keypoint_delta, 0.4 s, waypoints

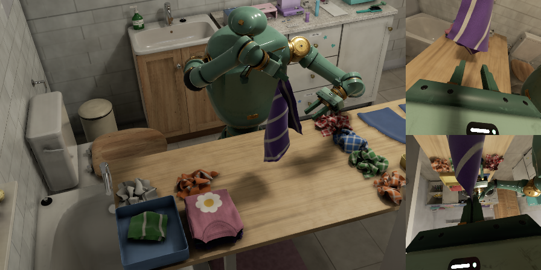R 233 775 1297, 67 69 27, -46 10 88, 2. L 364 997 1372, -83 39 -39, -43 0 90, 36. Base. Camera 1243, -4 62 79, 100 7 0

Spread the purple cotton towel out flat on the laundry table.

R500500500502499496498500504 L500500500 B500500500
